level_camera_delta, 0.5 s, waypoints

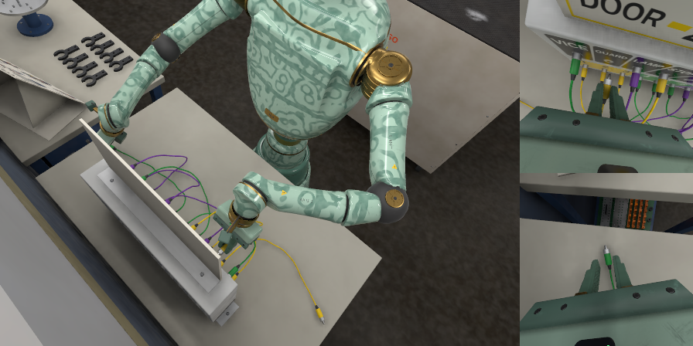R -431 931 622, -39 90 18, 40 -1 92, 24. L -15 807 234, -28 91 -30, -73 0 68, 13. Base. Camera 982, 8 87 49, 100 -9 0

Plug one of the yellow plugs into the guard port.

R500500500 L491498481499499501487 B500500500
